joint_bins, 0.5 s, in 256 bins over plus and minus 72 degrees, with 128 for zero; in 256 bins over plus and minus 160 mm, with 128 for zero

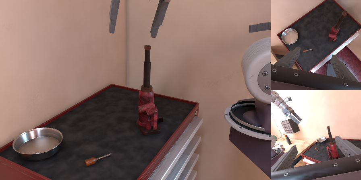R joints 24 35 112 69 97 35, 399 -77 361, 5 99 -10, 100 -6 -7, 110. L joints 58 -14 113 21 64 108, 288 392 407, 43 8 -90, -10 -99 -13, 89. Torso joints 855. Camera -332 567 523, 88 -26 -39, -28 -96 1

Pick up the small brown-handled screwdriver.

128 128 128 128 128 128 255 144 165 131 151 115 69 155 128
